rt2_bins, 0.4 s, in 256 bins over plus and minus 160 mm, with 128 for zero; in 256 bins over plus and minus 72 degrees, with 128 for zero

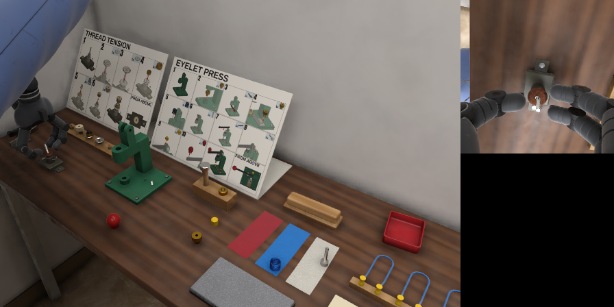R 536 308 53, 0 0 -100, 99 14 0, 29, tips 0 -27 158, 15 25 160, -15 25 160. Base. Camera 103 -750 763, 63 51 -58, 63 -78 0

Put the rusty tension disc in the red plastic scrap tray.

0 128 127 124 128 128 128 206 128 128 128 128 128 128 128 128 128 128 128 128
